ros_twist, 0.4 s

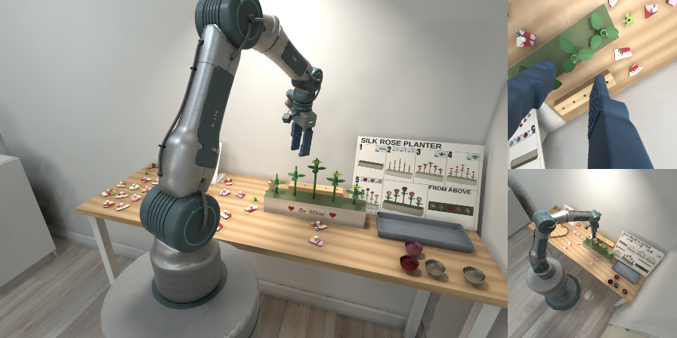R 555 -173 261, 13 11 -99, 76 62 17, 44. Base. Camera -380 -281 600, 87 25 -41, 27 -96 -2

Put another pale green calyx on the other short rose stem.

twist: {linear: {x: 0.054, y: 0.230, z: -0.135}, angular: {x: 0.00, y: 0.00, z: -0.68}}
gripper: {position: 0.044}
cmd_vel: {linear: {x: 0.000, y: 0.000}, angular: {z: 0.000}}
